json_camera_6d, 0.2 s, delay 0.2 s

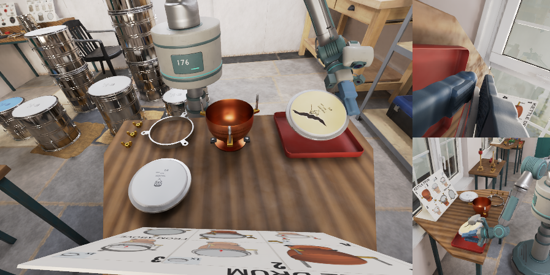R 436 -77 583, -2 92 -39, -13 -39 -91, 8. Base. Camera 476, -10 -74 -66
{"arm": {"position": [0.436, -0.077, 0.583], "rotation": [0.991, -0.034, -0.126, -0.130, -0.389, -0.912], "gripper": 0.008}, "base": [0.000, 0.000, 0.000]}

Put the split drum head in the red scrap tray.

{"arm": {"position": [0.439, -0.064, 0.595], "rotation": [0.993, -0.034, -0.114, -0.118, -0.366, -0.923], "gripper": 0.000}, "base": [0.000, 0.000, 0.000]}
